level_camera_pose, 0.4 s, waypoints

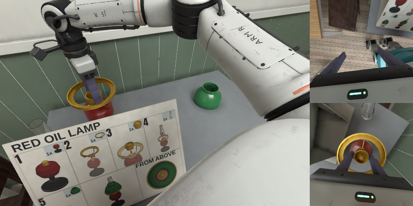R -217 353 384, 0 100 0, -60 0 80, 63. L -330 219 -153, 0 100 0, 80 0 60, 128. Base. Head -37 45. Camera 1352, 0 71 71, 100 0 0
R446588346500600500440500580063 L418555212500600500580500560128 B500500500 E500500

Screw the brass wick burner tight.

R446588346500600500400500502063
